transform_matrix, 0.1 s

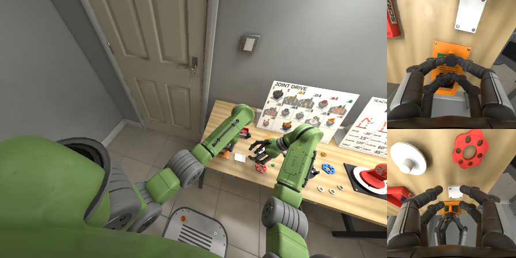R 516 -161 61, -1 46 -89, -100 -3 0, 31, tips 19 -24 147, 18 24 146, -18 23 146, -18 -23 147. L 515 -8 60, -1 8 -100, -98 -19 0, 18, tips 18 16 146, 18 -18 146, -18 -5 145, -18 4 146. Base. Camera 103 25 687, 58 22 -79, 35 -94 0
right matrix: 0.026 -1.000 -0.008 0.516 -0.889 -0.027 0.457 -0.161 -0.457 -0.004 -0.890 0.061; gripper: 0.031; thumb: 0.019 -0.024 0.147; index: 0.018 0.024 0.146; middle: -0.018 0.023 0.146; ring: -0.018 -0.023 0.147
left matrix: 0.192 -0.981 -0.014 0.515 -0.978 -0.193 0.084 -0.008 -0.085 -0.002 -0.996 0.060; gripper: 0.018; thumb: 0.018 0.016 0.146; index: 0.018 -0.018 0.146; middle: -0.018 -0.005 0.145; ring: -0.018 0.004 0.146
base: 0.000 0.000 0.000

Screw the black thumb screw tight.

right matrix: 0.026 -1.000 -0.009 0.516 -0.890 -0.027 0.456 -0.161 -0.456 -0.004 -0.890 0.061; index: 0.018 0.024 0.147; ring: -0.018 -0.023 0.146
left matrix: -0.015 -1.000 0.003 0.520 -0.997 0.015 0.081 -0.008 -0.081 -0.002 -0.997 0.061; gripper: 0.003; thumb: 0.019 -0.016 0.128; index: 0.018 0.025 0.119; middle: -0.018 0.033 0.115; ring: -0.018 -0.036 0.113
